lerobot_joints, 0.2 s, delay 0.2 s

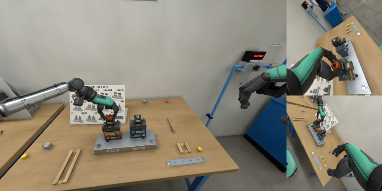R joints 131 106 -79 132 115 -95 4, 270 -328 445, -1 -1 -100, 86 50 -1, 54, tips 15 13 124, 24 81 125, 6 81 125, -10 40 66, -21 39 60. L joints 87 46 -86 84 111 -61 -43, 534 122 223, -2 -1 -100, -26 97 0, 29, tips 15 -25 124, 25 -69 125, 6 -70 125, -10 -41 58, -22 -40 52. Torso joints 321. Base. Camera 114 -10 600, 85 -10 -52, -11 -99 1
{"right_j1.pos": 130.9, "right_j2.pos": 106.1, "right_j3.pos": -79.0, "right_j4.pos": 131.9, "right_j5.pos": 115.1, "right_j6.pos": -94.7, "right_j7.pos": 4.0, "right_grip.pos": 56, "right_thumb_x.pos": 15.3, "right_thumb_y.pos": 12.5, "right_thumb_z.pos": 124.3, "right_index_x.pos": 23.6, "right_index_y.pos": 81.1, "right_index_z.pos": 125.2, "right_middle_x.pos": 6.2, "right_middle_y.pos": 81.2, "right_middle_z.pos": 124.8, "right_ring_x.pos": -9.8, "right_ring_y.pos": 40.1, "right_ring_z.pos": 66.0, "right_little_x.pos": -21.5, "right_little_y.pos": 39.4, "right_little_z.pos": 59.5, "left_j1.pos": 87.2, "left_j2.pos": 45.5, "left_j3.pos": -85.7, "left_j4.pos": 84.2, "left_j5.pos": 111.0, "left_j6.pos": -61.3, "left_j7.pos": -42.9, "left_grip.pos": 31, "left_thumb_x.pos": 14.6, "left_thumb_y.pos": -24.7, "left_thumb_z.pos": 124.4, "left_index_x.pos": 24.6, "left_index_y.pos": -68.7, "left_index_z.pos": 125.4, "left_middle_x.pos": 6.4, "left_middle_y.pos": -69.6, "left_middle_z.pos": 125.2, "left_ring_x.pos": -9.5, "left_ring_y.pos": -41.3, "left_ring_z.pos": 58.0, "left_little_x.pos": -21.7, "left_little_y.pos": -40.0, "left_little_z.pos": 52.4, "t1.pos": 320.6, "forward.pos": 0.0, "left.pos": 0.0, "turn_left.pos": 0.0}

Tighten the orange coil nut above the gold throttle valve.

{"right_j1.pos": 130.9, "right_j2.pos": 106.0, "right_j3.pos": -79.0, "right_j4.pos": 131.9, "right_j5.pos": 115.1, "right_j6.pos": -94.7, "right_j7.pos": 4.0, "right_grip.pos": 56, "right_thumb_x.pos": 15.4, "right_thumb_y.pos": 12.6, "right_thumb_z.pos": 124.3, "right_index_x.pos": 23.6, "right_index_y.pos": 81.2, "right_index_z.pos": 125.2, "right_middle_x.pos": 6.2, "right_middle_y.pos": 81.2, "right_middle_z.pos": 124.8, "right_ring_x.pos": -9.9, "right_ring_y.pos": 40.2, "right_ring_z.pos": 65.4, "right_little_x.pos": -21.3, "right_little_y.pos": 39.4, "right_little_z.pos": 59.5, "left_j1.pos": 93.0, "left_j2.pos": 51.9, "left_j3.pos": -94.3, "left_j4.pos": 103.7, "left_j5.pos": 74.8, "left_j6.pos": -50.7, "left_j7.pos": 24.9, "left_grip.pos": 47, "left_thumb_x.pos": 15.6, "left_thumb_y.pos": -16.7, "left_thumb_z.pos": 124.4, "left_index_x.pos": 23.6, "left_index_y.pos": -76.5, "left_index_z.pos": 125.5, "left_middle_x.pos": 6.4, "left_middle_y.pos": -77.1, "left_middle_z.pos": 125.2, "left_ring_x.pos": -9.5, "left_ring_y.pos": -40.3, "left_ring_z.pos": 62.0, "left_little_x.pos": -21.6, "left_little_y.pos": -39.0, "left_little_z.pos": 55.6, "t1.pos": 320.6, "forward.pos": 0.1, "left.pos": 0.0, "turn_left.pos": 0.0}
